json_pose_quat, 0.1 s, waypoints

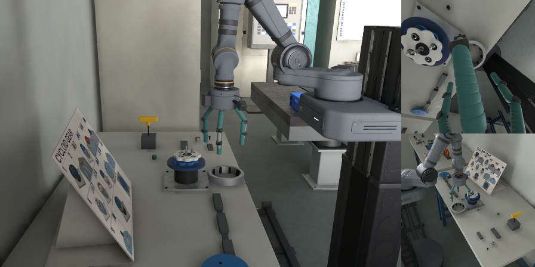R 399 -75 118, 0 0 -100, -26 -97 0, 128. Base. Camera 559 1097 532, -7 -95 -30, -100 7 2
{"arm": {"position": [0.399, -0.075, 0.118], "rotation": [0.001, 0.992, -0.130, -0.002], "gripper": 0.128}, "base": [0.000, 0.000, 0.000]}

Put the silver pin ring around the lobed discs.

{"arm": {"position": [0.387, -0.078, 0.091], "rotation": [-0.003, 0.979, -0.203, -0.001]}, "base": [0.000, 0.001, 0.000]}
